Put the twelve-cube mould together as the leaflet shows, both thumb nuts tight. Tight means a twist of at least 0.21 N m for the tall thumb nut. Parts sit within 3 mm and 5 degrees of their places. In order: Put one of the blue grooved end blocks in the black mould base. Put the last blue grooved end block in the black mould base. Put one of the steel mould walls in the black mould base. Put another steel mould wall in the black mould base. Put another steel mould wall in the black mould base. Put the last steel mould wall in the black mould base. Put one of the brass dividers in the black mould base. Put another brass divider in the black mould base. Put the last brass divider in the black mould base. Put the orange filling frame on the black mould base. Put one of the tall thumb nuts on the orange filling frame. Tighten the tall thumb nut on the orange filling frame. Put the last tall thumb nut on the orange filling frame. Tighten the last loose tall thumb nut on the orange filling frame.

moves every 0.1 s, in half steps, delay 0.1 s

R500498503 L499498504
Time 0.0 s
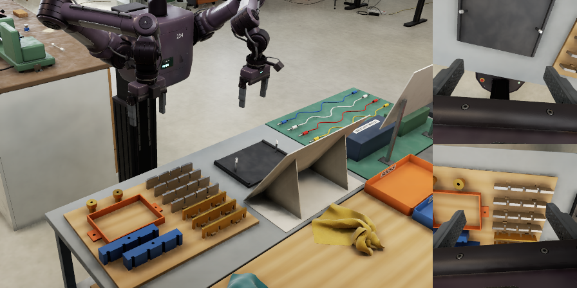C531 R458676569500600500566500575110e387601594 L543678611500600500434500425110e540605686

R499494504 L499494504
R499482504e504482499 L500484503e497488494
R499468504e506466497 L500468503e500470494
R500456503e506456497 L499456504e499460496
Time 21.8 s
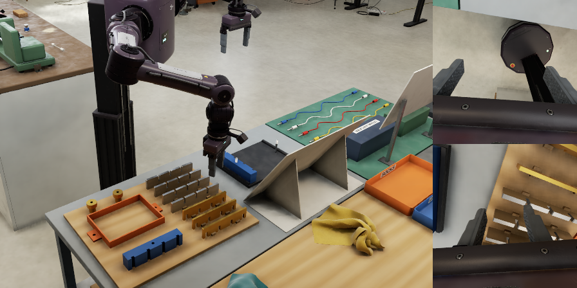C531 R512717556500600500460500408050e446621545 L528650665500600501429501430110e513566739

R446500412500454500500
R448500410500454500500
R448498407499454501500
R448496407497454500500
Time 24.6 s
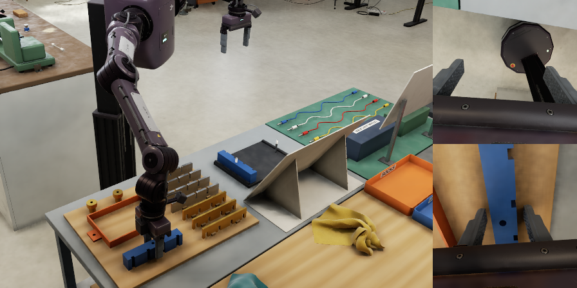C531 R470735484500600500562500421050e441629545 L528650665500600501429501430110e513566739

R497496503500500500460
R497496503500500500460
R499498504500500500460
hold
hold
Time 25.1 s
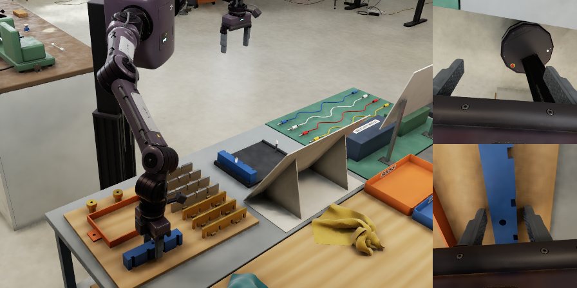C531 R470735484500600500562500421049e441629545 L528650665500600501429501430110e513566739

R499496504500500500465
hold
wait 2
R497490503
R497482503
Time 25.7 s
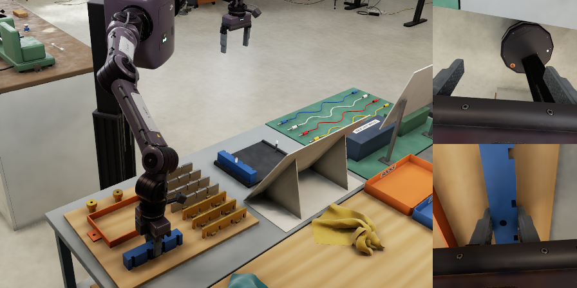C531 R470735484500600500562500421030e441629545 L528650665500600501429501430110e513566739

R497470503
R496456504499500499500
R496446507
R497436506
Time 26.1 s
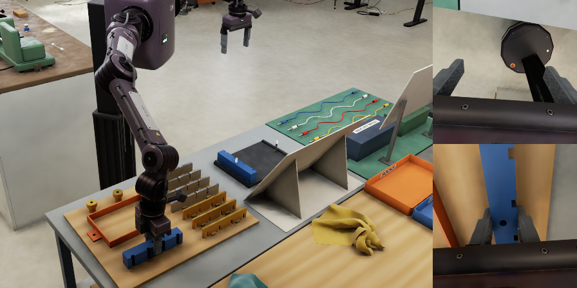C531 R470731483499600500562500421030e437626544 L528650664500600501429501430110e513566740

R500442506
R500456506
R500474506
hold
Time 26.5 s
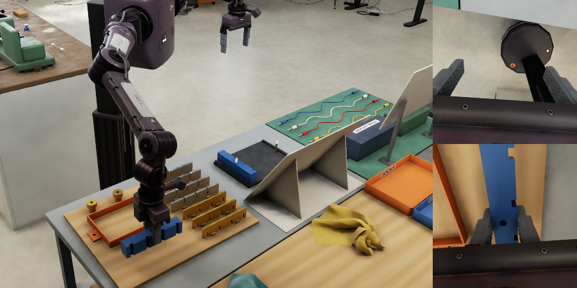C531 R470722483500600500562500421030e435624544 L528650665500600501429501430110e513566740

hold
hold
hold
hold
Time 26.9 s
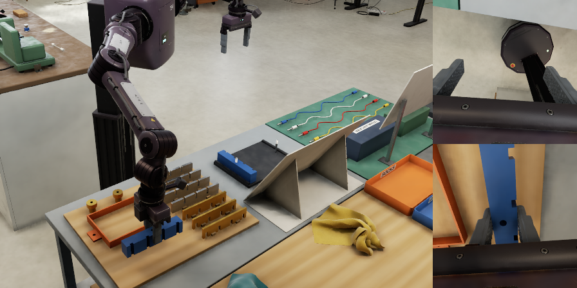C531 R470722483500600500562500421030e435623544 L528650664500600501429501430110e513566740

R497486509
R497486509
hold
hold
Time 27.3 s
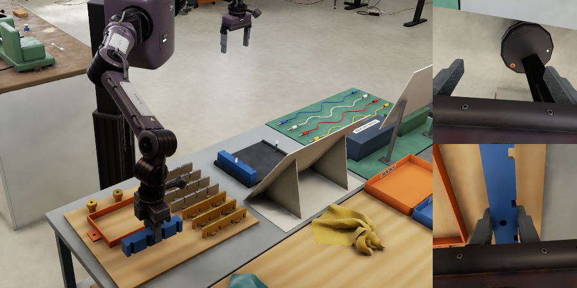C531 R470722484500600500562500421030e434623544 L528650665500600501429501430110e513566740

R499476510500502500500
R502466516500506500500
R512460528499510499500
R519462544500514500500
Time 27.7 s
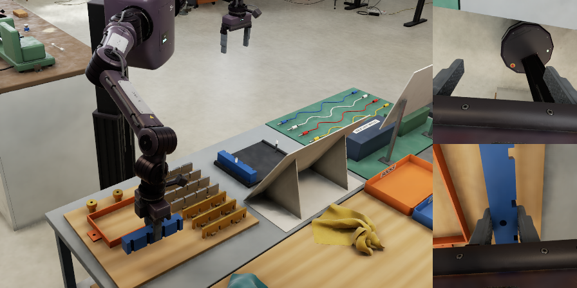C531 R471720484500600500560500420030e433623544 L528650664500600501429501430110e513566740

R531466560500516500500
R541472573500516500500
R549478581501516499500
R552484584501518499500
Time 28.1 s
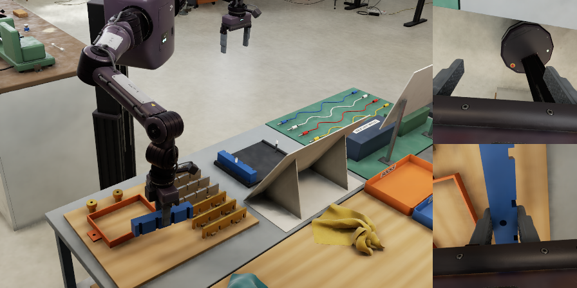C531 R477715496499600499550500413030e426622544 L528650665500600501429501430110e513566740

R552488587500520500500
R551488588500522500500
R549488590501524499500
R554488591500526497500
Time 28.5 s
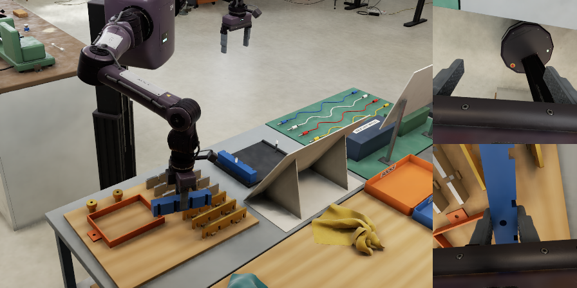C531 R489715514499600500535500406030e427622544 L528650665500600501429501430110e513566739

R552488590499526499500e541490498 Le503500491
R552486590500526500500
R554486585500526500500
R552490584500526500500
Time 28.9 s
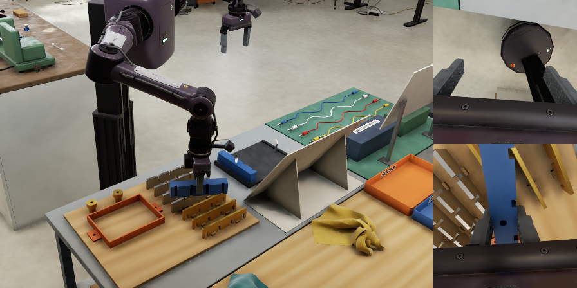C531 R503715535499600500513500401030e436620544 L528650665500600501429501430110e513566739

R552490581501528499500
R552488581501528499500
R554486583499528499500
R555488581499528499500e571492516
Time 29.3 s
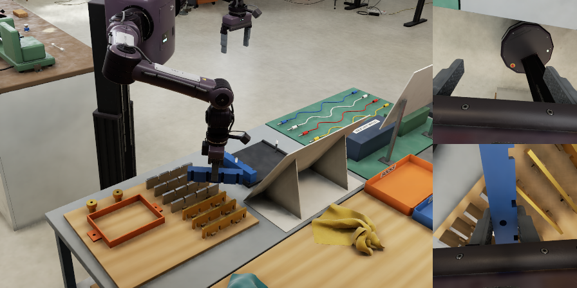C531 R514715550499600501494500400030e445620545 L528650665500600501429501430110e513566739

R556488583500528500500
R555488584500528500500
R554488583500526500500
R554484583500526500500
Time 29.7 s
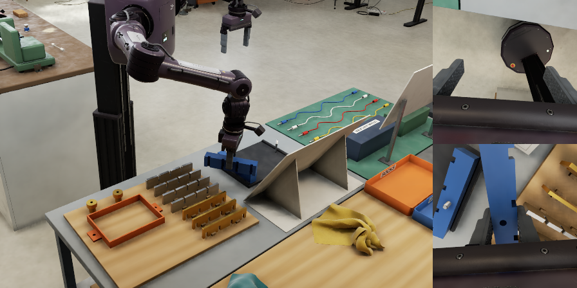C531 R528716570499600500469500405030e465621551 L528650665500600501429501430110e513566739

R555486581501526499500e578492543 Le501502493
R556486580500526497500e577488550 Le501504493
R558484578499524499500e574490555
R559484580499524499500e576490565 Le500502494
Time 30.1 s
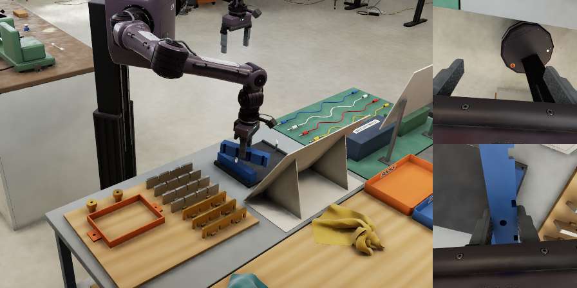C531 R541715587499600501450500413030e481619560 L528650665500600501429501430110e513566739

R562486580499524499500e572490567
R561488578500522497500e568504574 Le503498494
R558488578501520499500e559504577
R555486576500518500500e558494584
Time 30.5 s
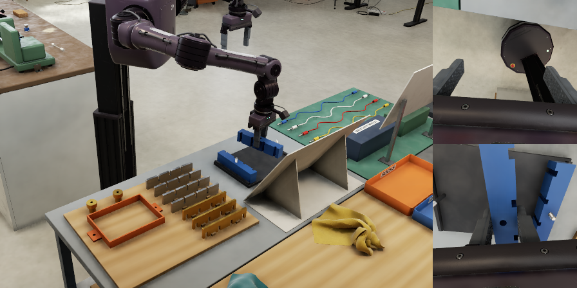C531 R556715604499600501435500424030e495620575 L528650665500600501429501430110e513566739

R553484569499514499500e551492588
R548484563500512497500
R536488552500510497500
R526492542499508499500
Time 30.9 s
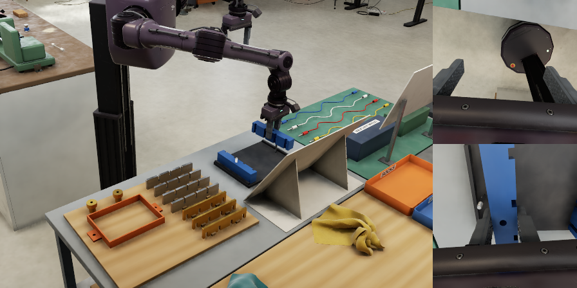C531 R568715619499600501427500431030e504620591 L528650665500600501429501430110e513566739

R517496528500506500500
R509498517500504500500
R503496506
hold
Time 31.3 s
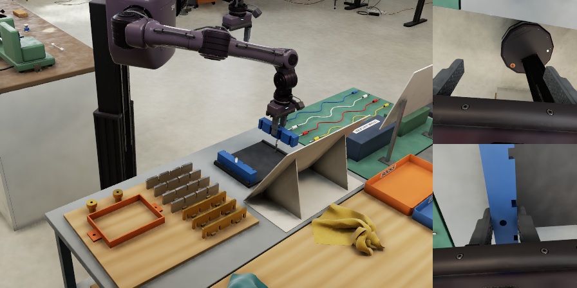C531 R572716624499600501424500434030e506622598 L528650665500600501429501430110e513566739

hold
hold
hold
hold
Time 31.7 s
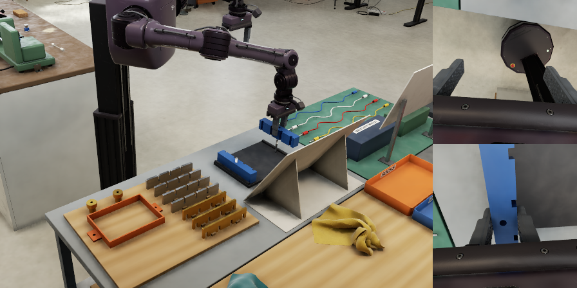C531 R572717624499600501425500434030e506622599 L528650665500600501429501430110e513566739

R494488497
R494490494
R494490494500502500500
hold
hold
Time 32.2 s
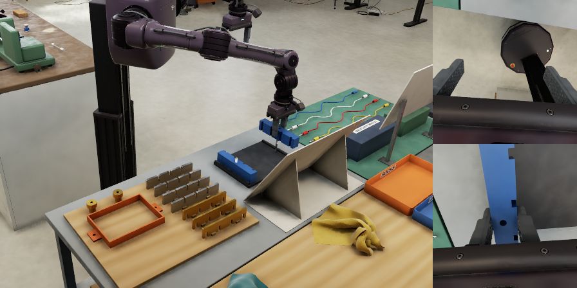C531 R572717623499600501424500435030e506622598 L528650665500600501429501430110e513566739

R492496503
R490504504
R493506504
R496500501
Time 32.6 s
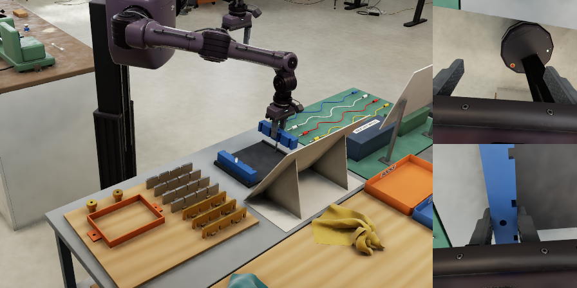C531 R572720624499600501424500435030e506624599 L528650665500600501429501430110e513566739

R494496500
R493494499500498497500
R494494500
R497496500500500500500
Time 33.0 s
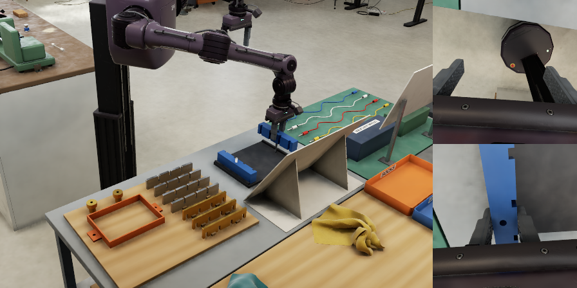C531 R572721624500600501425501434030e506625598 L528650665500600501429501430110e513566739

R496504501
R493512502
R493520502
R494524503
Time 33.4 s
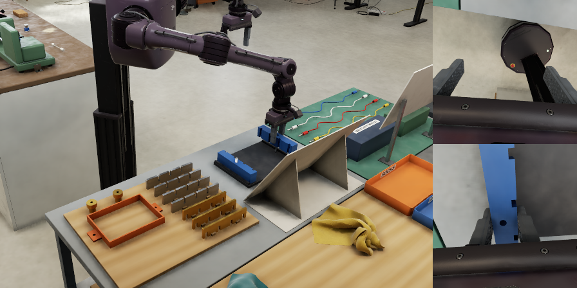C531 R572725624500600501424500435030e506627599 L528650665500600501429501430110e513566739

R494524503
R494520503
R493514502
R494506503
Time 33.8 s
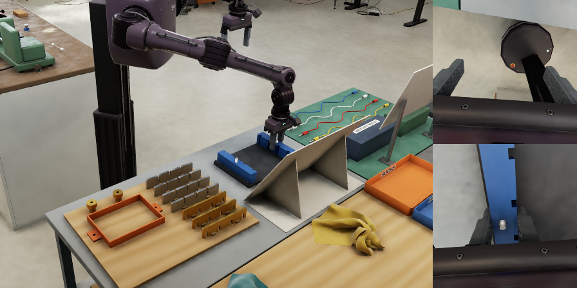C531 R572734624500600501424500435030e506632602 L528650665500600501429501430110e513566739

hold
hold
R493494502
hold
R493502502500500500514
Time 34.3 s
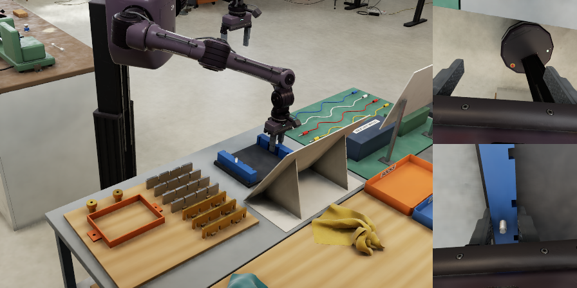C531 R572734624500600500424500435030e506633603 L528650665500600501429501430110e513566739

hold
hold
hold
hold
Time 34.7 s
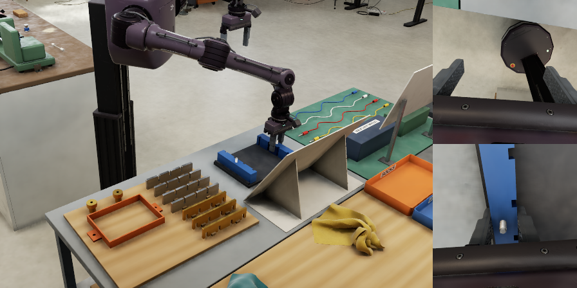C531 R572734624500600500424500435032e507633604 L528650665500600501429501430110e513566739

hold
R496498499
R496486499
R494470500
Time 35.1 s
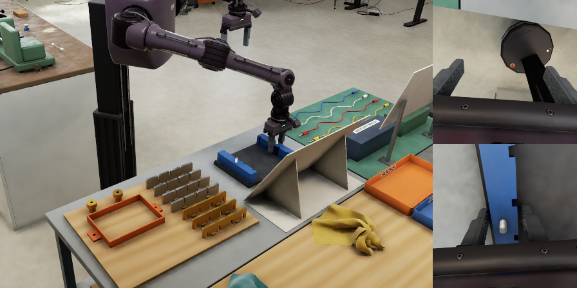C531 R571734624500600500424500435044e506633603 L528650665500600501429501430110e513566739

R494450500
R493436499
R481436490500496500500
R464448482500492500484
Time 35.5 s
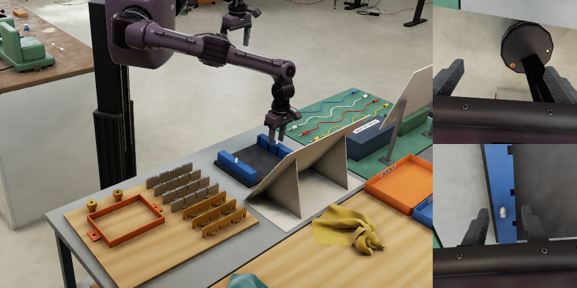C531 R571725624500600500424500435044e506627599 L528650665500600501429501430110e513566739

R443468470500482500500
R423486459500472500500e465472418
R409496453500466500500
R403498453501462501500
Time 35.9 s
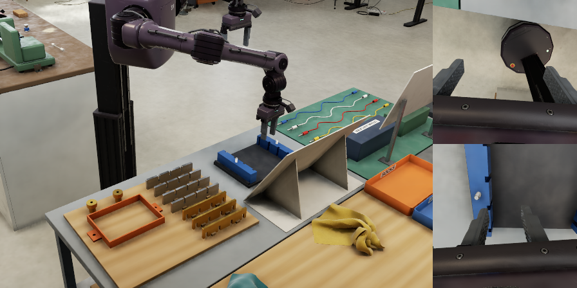C531 R557717617500600500436500423030e497619578 L528650665500600500429500430110e513566739

R403498453501456501500
R405500455499454501500
R405500452499452501500
R405498452500450500500
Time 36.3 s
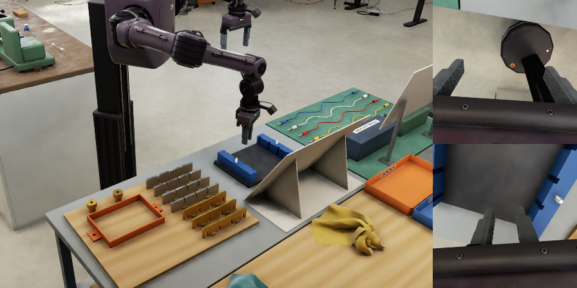C531 R539717608500600500461500408028e486616566 L528650665500600501429501430110e513566739

R406498450500450500500
R406500448499450501500e421488452
R403500448499450501500e413498455
R404498449501450501500e396516455
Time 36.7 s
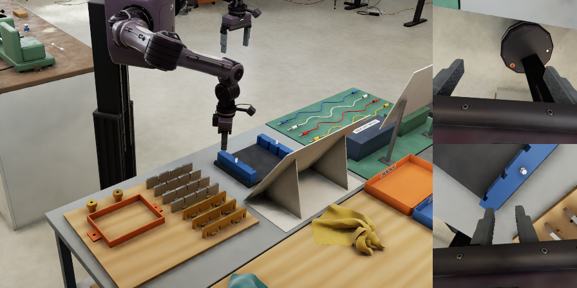C531 R515718595500600500504500400028e463614550 L528650665500600501429501430110e513566739

R406496450501452501500
R406496453499454501500
R409496456497456500500
R410500457500462500500
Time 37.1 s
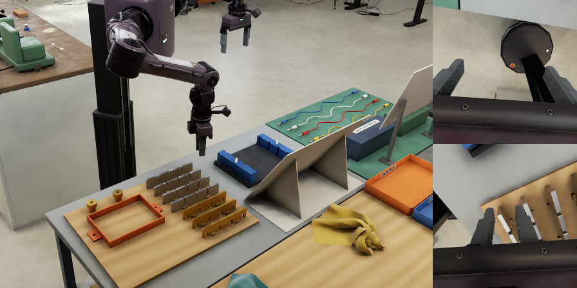C531 R497717585500600500535500406028e444617545 L528650665500600501429501430110e512566739

R419504460500470500500
R429508464499476501500e407522513
R444514471499480501500e435510512
R459520479499484501500e455504509
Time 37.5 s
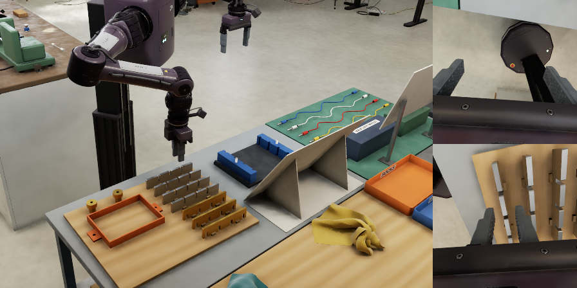C531 R478718575500600500558500419028e414624547 L528649665500600501429501430110e513566739

R474522489
R490518496500498500500
R497508500
R497502503
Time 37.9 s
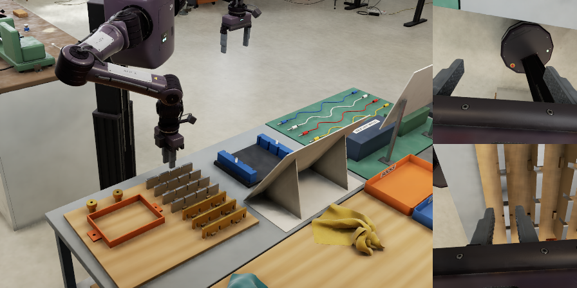C531 R474723573500600500563500422028e411624548 L528650665500600501429501430110e513566739

hold
hold
hold
hold
R501498504
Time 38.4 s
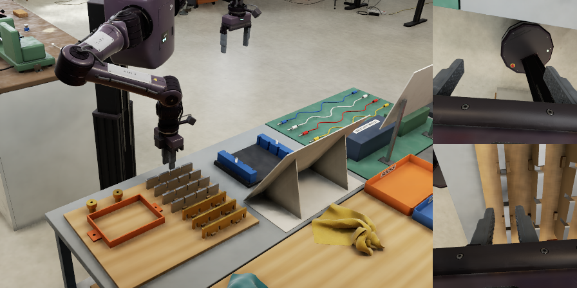C531 R473723573500600500562500422028e411624548 L528650665500600501429501430110e513566739

R503498506
hold
hold
hold
R499512501
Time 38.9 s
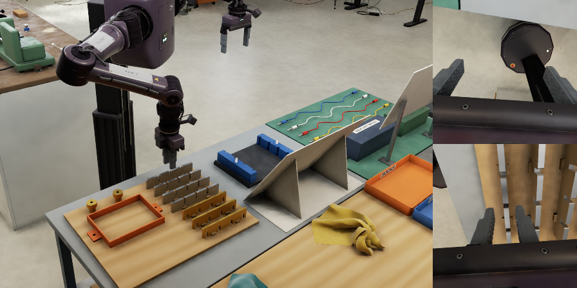C531 R474723573500600500562500422028e411624548 L528650665500600501429501430110e513566739

R500528500
R500540497
R499546499
R497538503
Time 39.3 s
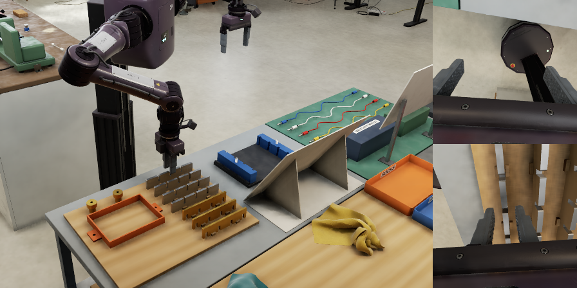C531 R474729573500600500562500422028e415624547 L528650665500600501429501430110e513566739

R499526504
R499512504
hold
hold
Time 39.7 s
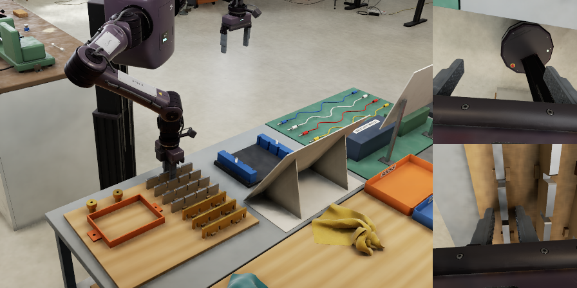C531 R474736573500600500562500422028e419624546 L528650665500600501429501430110e513566739

R499498501499500499472
hold
R497498503
hold
